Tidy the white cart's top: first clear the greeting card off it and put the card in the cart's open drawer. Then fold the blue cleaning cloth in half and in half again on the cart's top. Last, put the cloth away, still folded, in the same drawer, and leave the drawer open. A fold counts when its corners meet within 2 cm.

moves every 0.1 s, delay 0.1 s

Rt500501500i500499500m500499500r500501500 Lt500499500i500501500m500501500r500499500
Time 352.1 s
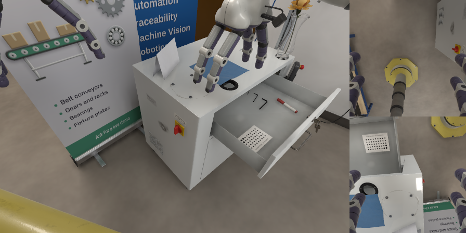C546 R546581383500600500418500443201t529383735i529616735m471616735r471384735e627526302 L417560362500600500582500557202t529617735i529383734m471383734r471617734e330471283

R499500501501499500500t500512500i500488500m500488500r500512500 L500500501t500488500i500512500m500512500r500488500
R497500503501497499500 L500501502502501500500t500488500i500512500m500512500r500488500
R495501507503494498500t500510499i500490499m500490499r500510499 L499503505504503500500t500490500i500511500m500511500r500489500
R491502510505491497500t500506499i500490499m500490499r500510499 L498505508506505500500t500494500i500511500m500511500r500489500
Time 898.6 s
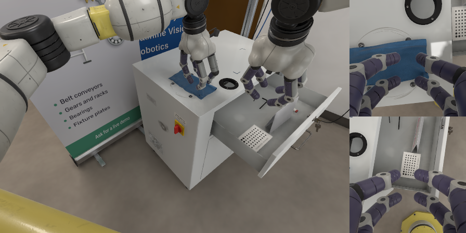C546 R581599375525593527575500433028t529473735i529526734m471527735r471473735e630476269 L530622427517598509553499415032t529529735i529471735m471472735r471529735e408554369

L501516495
L500511494
L499505493
L498504492
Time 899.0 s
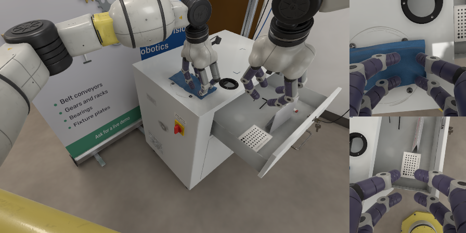C546 R581599375525593528575500433028t529473735i529526734m471527735r471473735e631476268 L531628425517598511554500416032t529529735i529471735m471472735r471529735e409556370

L499504493
L500503495
L500501497m500499500
L499499498
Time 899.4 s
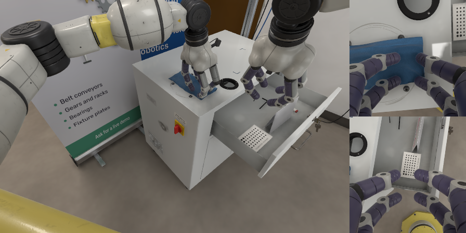C546 R581599375525593528575500433028t529473735i529526734m471527735r471473735e631476268 L531629422517598511554500416032t529529735i529471735m471472734r471529734e407557370

L499492499
L499484500
L495482508498499503500
L490486519496497506500
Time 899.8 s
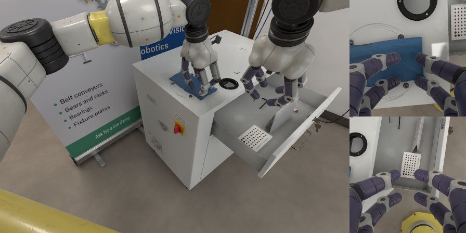C546 R581599375525593528575500433028t529473735i529526734m471527735r471473735e631476269 L530624422517598511554500416032t529529735i529471735m471471735r471529734e406556370

L487493530494495508500
L485497536493494509500
L486497533494495509500
L489497525497496508500
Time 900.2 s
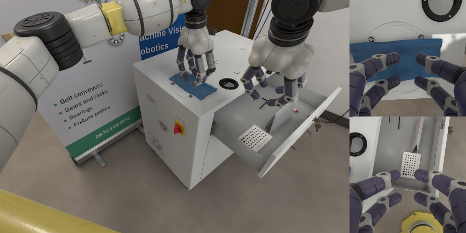C546 R581599375525593527575500433028t529473735i529526734m471527735r471473735e631476269 L523621435506600501559497420032t529529735i529471735m471471735r471529734e418552369

L494499514
L498499505502499503500
hold
L501500500
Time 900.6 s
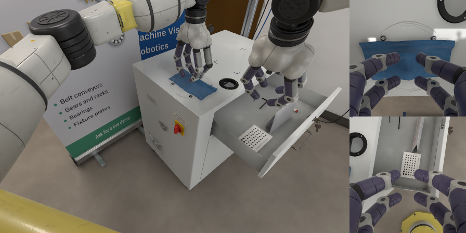C546 R581599375525593528575500433028t529473735i529526734m471527735r471473735e631476268 L521621440501600498562498421032t529529735i529471735m471471735r471529734e429550368

L500502500
L500508501501498500500
L500515502501497500500
L500521501500498500500
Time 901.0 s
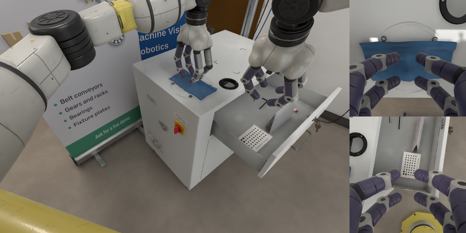C546 R581599375525593528575500433028t529473735i529526734m471527735r471473735e631476269 L521623440500600500563500422032t529529735i529471735m471471735r471529734e428550368

L500522500500499500500
L500516500
L500508500
L500502501
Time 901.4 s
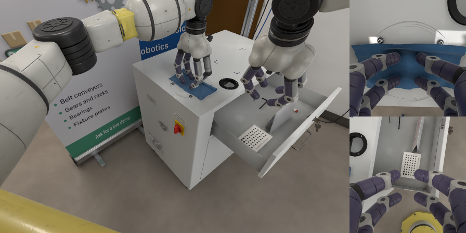C546 R581599375525593528575500433028t529473735i529526734m471527735r471473735e631476268 L521630440500600500564500423031t529529735i529472734m471471734r471529734e428555368

hold
L500503500
hold
Lt500495500i500504500m500504500r500496500
hold
